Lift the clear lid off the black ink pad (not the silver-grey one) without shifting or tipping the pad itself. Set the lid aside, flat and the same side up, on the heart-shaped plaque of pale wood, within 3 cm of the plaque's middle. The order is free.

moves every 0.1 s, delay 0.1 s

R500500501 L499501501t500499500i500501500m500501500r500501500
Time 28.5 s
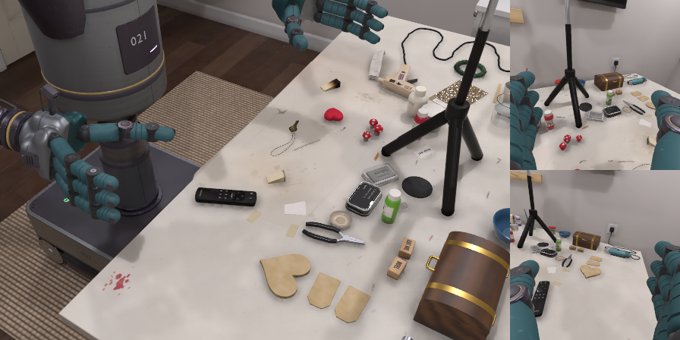C543 R440667428595507471472486405202t500381732i537616735m500616735r463616735e311565422 L548654535551507414415492449202t500620732i537383734m500383734r463383734e531544636

L498505493501498500500t500494500i500506500m500506500r500506500
L497511480503496501500t500488500i500512500m500512500r500512500
R499501501 L496517464504492501500t500489500i500512500m500512500r500512500
L495522455507489502500t500491500i500511500m500511500r500511500
L493525449509486503500t500493500i500511500m500511500r500511500e510524446
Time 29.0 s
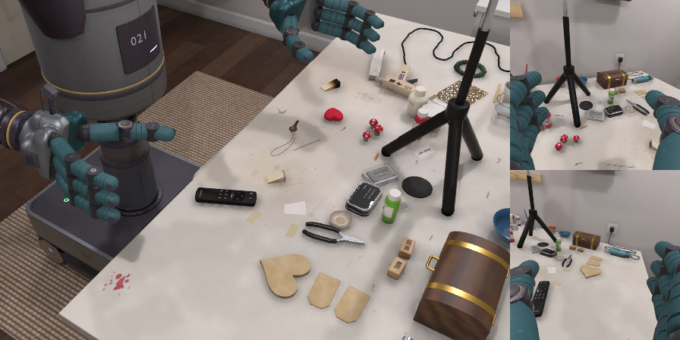C543 R440667429595507471472486405202t500381732i537616735m500616735r463616735e311565422 L547660522558512420420494441180t500607732i537398735m500398735r463398735e534552626

L493526448510485503500t500494500i500511500m500511500r500511500e507525436
L493527448511484504500t500494500i500511500m500511500r500511500
L495527450511483504500t500493500i500511500m500511500r500511500
L496526451511482504500t500492500i500511500m500511500r500511500
L497527452511483504500t500491499i500511500m500511500r500511500
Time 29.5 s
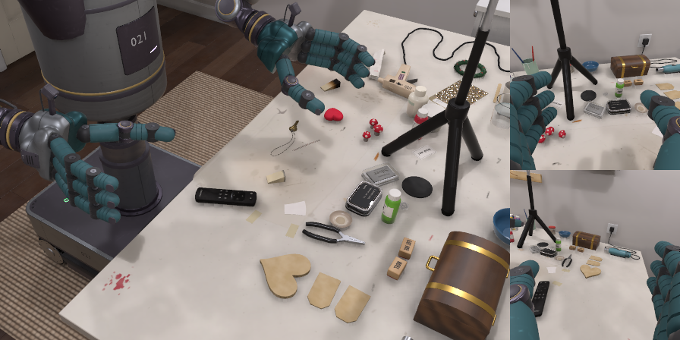C543 R440667428595507471472486405202t500381732i537616735m500616735r463616735e311565422 L546674497577527442439503421153t500597733i537415735m500415735r463415735e536567594

L498529451511483504500t500490499i500512500m500512500r500512500
L500531451511484504500t500490499i500512500m500512500r500512500
L502532452511484504500t500490500i500512500m500512500r500512500
L505534454510485504500t500489500i500505500m500505500r500505500
L509535459508488504500t500489500i500505500m500505500r500505500
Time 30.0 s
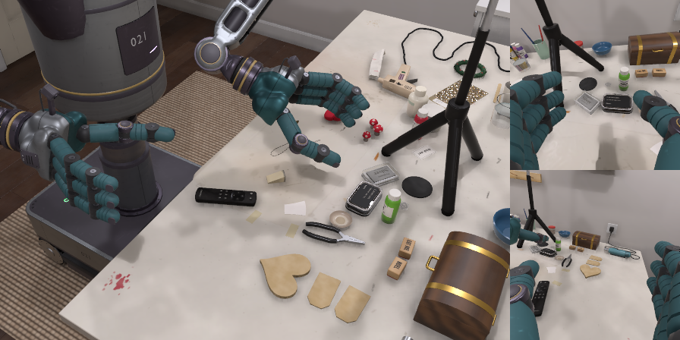C543 R440667428595507471472486405202t500381732i537616735m500616735r463616735e311565422 L548690473588539473464517408122t500582732i537432735m500432735r463432735e526585562

L513536465506491504500t500488500
L516532475503495503500t500489500
R500500502 L516527484501499502500t500498500i500503500m500503500r500503500
L512518493t500491500i500507500m500507500r500507500
Lt500497500i500501500m500501500r500501500
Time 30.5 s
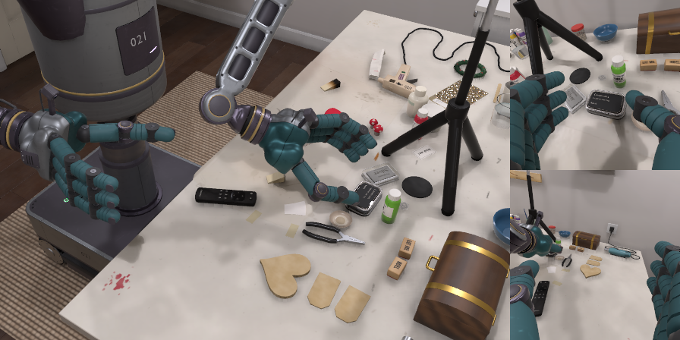C543 R440667428595507471472486405202t500381732i537616735m500616735r463616735e311565422 L555706462589543486474523406105t500571732i537437735m500437735r463437735e517597549

Lt500492500i500502500m500502500r500502500
Lt500499500i500497500m500497500r500497500
Lt500501500i500497500m500497500r500497500
L501501501t500502500
hold
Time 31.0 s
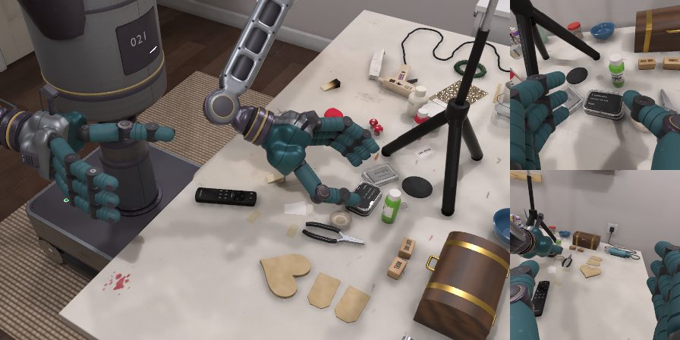C543 R440667428595507471472486405202t500381732i537616735m500616735r463616735e311565422 L555706461589544484472522407102t500567732i537436735m500436735r463436735e518596550

L501501500
L501502499
L502504498
L502504497
L502504497
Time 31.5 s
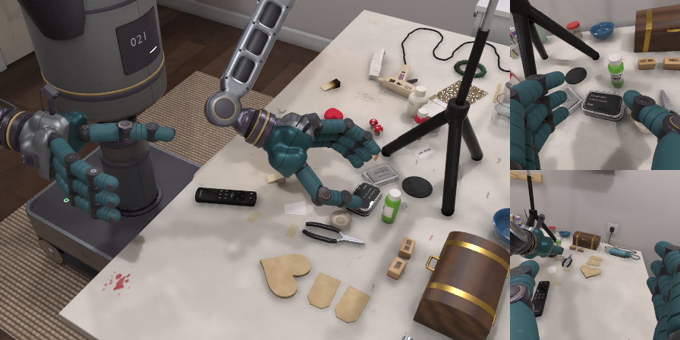C543 R440667428595507471472486405202t500381732i537616735m500616735r463616735e311565422 L556707460589544484472522406103t500567732i537435735m500435735r463435735e517597549

L502504497
L502505498
L502505498499500500500
L501504498
L502504498
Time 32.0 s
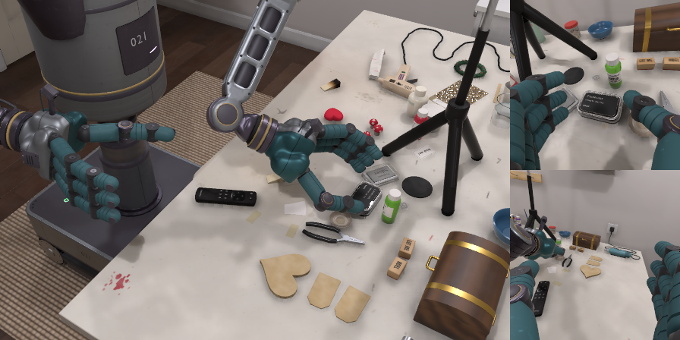C543 R440667428595507471472486405202t500381732i537616735m500616735r463616735e311565422 L557709458589543484473522406103t500567732i537435735m500435735r463435735e516599548

L502504498500500501500
L502505499
L501505499
L501506499
L501505499
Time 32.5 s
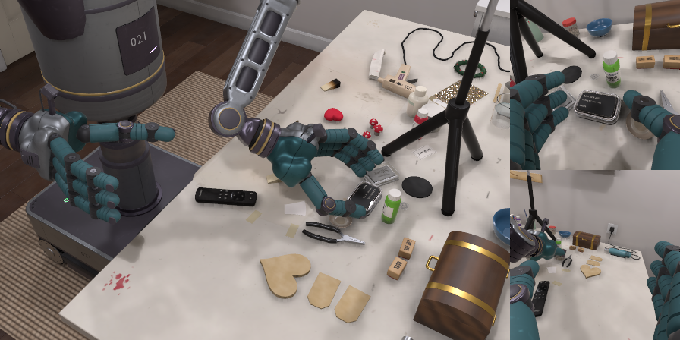C543 R440667428595507471472486405202t500381732i537616735m500616735r463616735e311565422 L558712457588544485473522406103t500567732i537435735m500435735r463435735e515601547

L500505500
L500505501
L500505501
L500504501
L499503501
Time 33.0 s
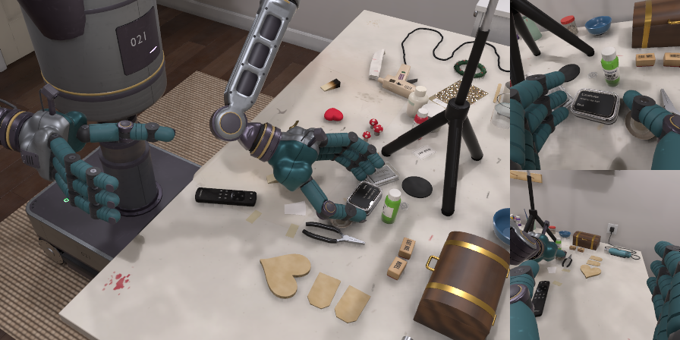C543 R440667428595507471472486405202t500381732i537616735m500616735r463616735e311565422 L558714457588544485473522406103t500567732i537435735m500435735r463435735e514602547

L499503501
L500503501
L500503501
L500503501
L499503501
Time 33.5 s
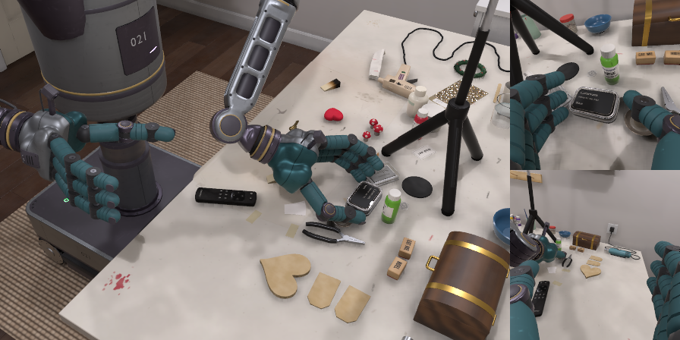C543 R440667428595507471472486405202t500381732i537616735m500616735r463616735e311565422 L558715457588544484473521406103t500567732i537435735m500435735r463435735e514603547

L500500501
Lt500501500
hold
hold
hold
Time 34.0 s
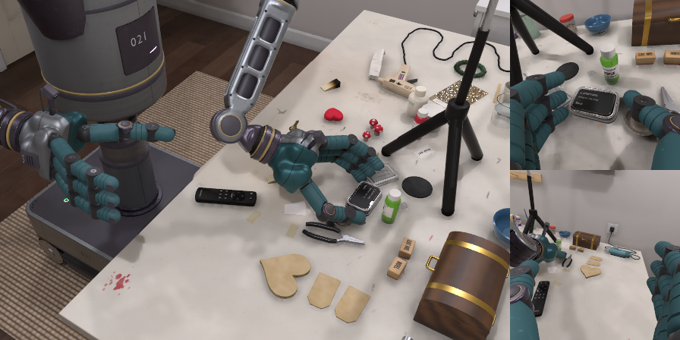C543 R440667428595507471472486405202t500381732i537616735m500616735r463616735e311565422 L558715457588544484473521406103t500567732i537435735m500435735r463435735e514603547

hold
L501500502t500501500
L503499502500499499500
L504500501
L503501500
L502501501
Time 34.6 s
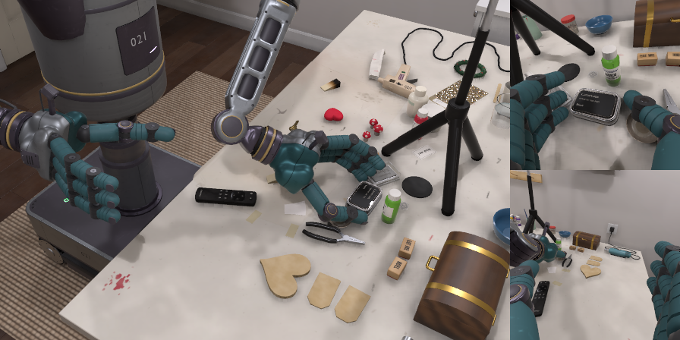C543 R440667428595507471472486405202t500381732i537616735m500616735r463616735e311565422 L560715457589544485474522406103t500567732i537435735m500435735r463435735e514604546

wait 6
L500501502
hold
hold
hold
L500501501501499500500t500494500i500506500m500506500r500506500
